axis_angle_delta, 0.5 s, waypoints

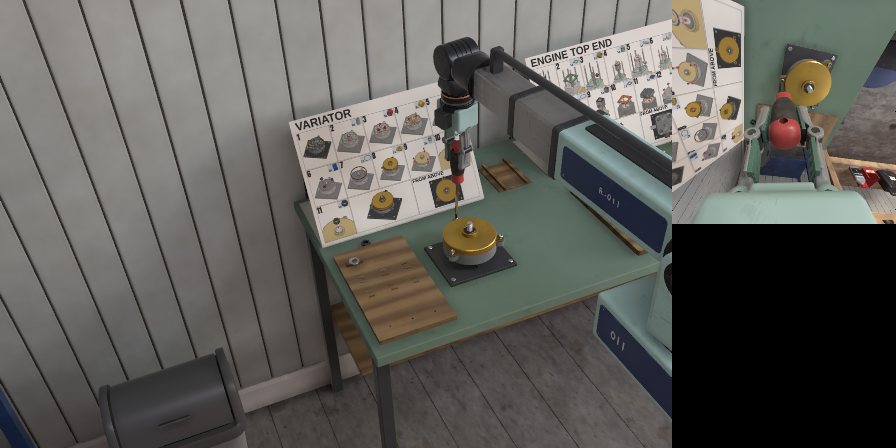R 114 -663 220, 0 0 -100, -22 98 0, 32. Base. Camera 714 546 1120, -20 -76 -62, -94 33 -11

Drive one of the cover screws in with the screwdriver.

position: 0.6 -0.1 -0.3; rotation: 0.00 0.00 -1.00 76.2; gripper: 2.3
base: 0.0 0.0 0.0
